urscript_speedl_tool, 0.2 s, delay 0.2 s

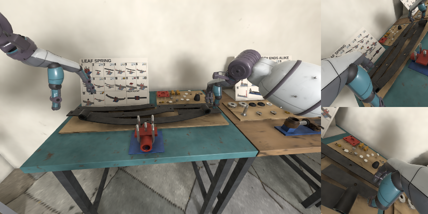R 275 323 581, 0 100 0, -8 0 100, 48, tips 21 24 153, 30 92 155, 6 92 154. L -311 199 410, 0 100 0, -35 0 -94, 119, tips 21 14 152, 30 -130 154, 6 -130 154. Base. Head -4 31. Camera 403, 0 52 86, 100 0 0

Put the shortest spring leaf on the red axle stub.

speedl(in_tool([0.005, -0.005, 0.072, 0.00, 0.00, 0.00]), a=5) # right
rq_move(152) # right
set_thumb([0.000, 0.000, 0.000]) # right
set_index([0.000, 0.000, 0.000]) # right
set_middle([0.000, 0.000, 0.000]) # right
speedl(in_tool([0.000, 0.000, 0.000, 0.00, 0.00, 0.00]), a=5) # left
rq_move(0) # left
set_thumb([0.000, 0.000, 0.000]) # left
set_index([0.000, 0.000, 0.000]) # left
set_middle([0.000, 0.000, 0.000]) # left
set_base([0.000, 0.000, 0.00])
set_head([0.00, 0.00])
